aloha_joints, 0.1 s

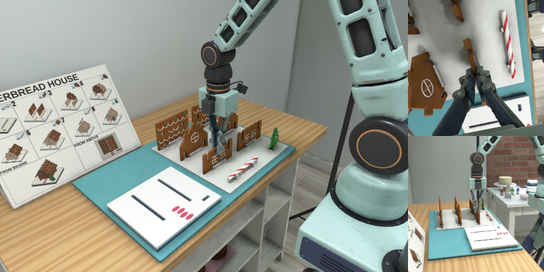R joints 4 22 2 118 -2 40 90, 449 -18 84, 0 -1 -100, -100 1 0, 6. Torso joints 373. Base. Camera -48 572 579, 59 -63 -51, -74 -68 -2
[0.074, 0.384, 0.041, 2.053, -0.034, 0.706, 1.573, 0.04, 0.373, 0.000, 0.000, 0.000]

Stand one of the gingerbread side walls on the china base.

[0.075, 0.371, 0.042, 2.050, -0.032, 0.722, 1.570, 0.00, 0.373, 0.000, 0.000, 0.000]
